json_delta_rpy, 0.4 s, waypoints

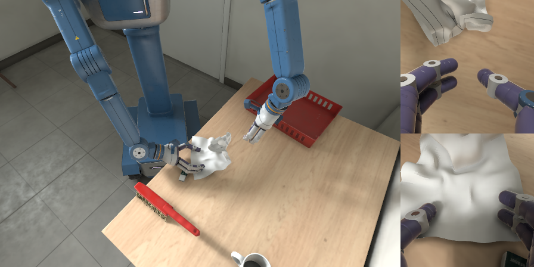R 527 193 16, 6 92 -40, 99 -2 11, 71, tips 0 -45 145, 12 44 147, -12 44 146. L 544 378 168, -12 -27 -95, -86 51 -4, 22, tips 0 20 145, 12 -19 147, -12 -19 147. Camera 997 153 799, -60 6 -80, 13 99 -2

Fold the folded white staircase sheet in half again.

{"right": {"position": {"x": -1.2, "y": -0.7, "z": -3.6}, "rotation": {"roll": -0.3, "pitch": 0.7, "yaw": 0.0}, "grip": 0.56, "thumb": {"thumb_x": 0.0, "thumb_y": 0.0, "thumb_z": 1.0}, "index": {"index_x": 0.0, "index_y": 0.4, "index_z": 0.0}, "middle": {"middle_x": 0.0, "middle_y": -0.4, "middle_z": 0.7}}, "left": {"position": {"x": 4.0, "y": 5.0, "z": -13.0}, "rotation": {"roll": -7.3, "pitch": 2.2, "yaw": 15.7}, "thumb": {"thumb_x": 0.0, "thumb_y": 0.9, "thumb_z": 0.3}, "index": {"index_x": 0.0, "index_y": -0.4, "index_z": 0.2}, "middle": {"middle_x": 0.0, "middle_y": 0.1, "middle_z": 0.1}}}
